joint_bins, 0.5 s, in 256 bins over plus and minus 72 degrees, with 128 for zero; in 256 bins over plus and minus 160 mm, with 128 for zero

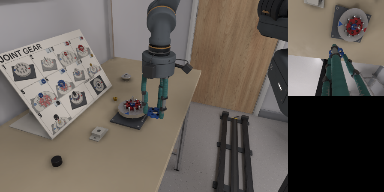R joints 52 -79 46 113 -5 24 -34, 465 38 82, 0 1 -100, 81 -59 -1, 51. Torso joints 883. Base. Camera 299 591 464, 31 -81 -50, -93 -37 2

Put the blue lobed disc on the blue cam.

123 141 126 118 124 142 203 96 127 128 128 128
